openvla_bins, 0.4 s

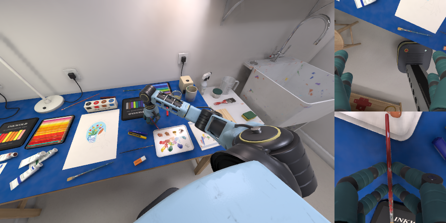R -93 58 710, 0 66 75, -84 41 -36, 3, tips 19 -11 131, 19 9 131, -19 10 131, -19 -10 131. L -503 78 208, 0 66 75, 83 -42 37, 112, tips 19 66 131, 19 -66 131, -19 -66 131, -19 66 131. Base. Head -34 49. Camera 613, 0 -66 -75

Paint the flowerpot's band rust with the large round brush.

129 127 125 128 142 143 0 128 128 128 128 128 128 128 128 128 128 128 128 128 128 128 128 128 128 255 128 128 128 128 128 128 128 128 128 128 128 128 128 128 128 128 128
